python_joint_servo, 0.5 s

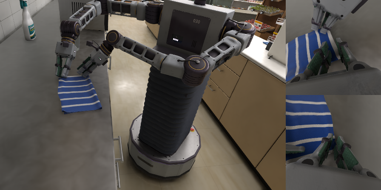R joints 82 80 -92 106 -90 41 -6, 630 -379 881, 56 33 -76, 50 -86 0, 16. L joints 68 -10 -82 79 -146 67 50, 540 -332 882, 52 -44 -73, -65 -76 -1, 25. Torso joints 265. Camera 1114 354 1346, -73 -41 -55, -56 82 13
right.servo_j([1.433, 1.397, -1.606, 1.849, -1.571, 0.714, -0.108])
right.gripper.move(0.016)
left.servo_j([1.188, -0.168, -1.427, 1.384, -2.545, 1.174, 0.864])
left.gripper.move(0.025)
torso.move(0.265)

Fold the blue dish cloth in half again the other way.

right.servo_j([1.426, 1.400, -1.610, 1.874, -1.598, 0.705, -0.075])
right.gripper.move(0.003)
left.servo_j([1.183, -0.135, -1.421, 1.395, -2.531, 1.158, 0.848])
left.gripper.move(0.007)
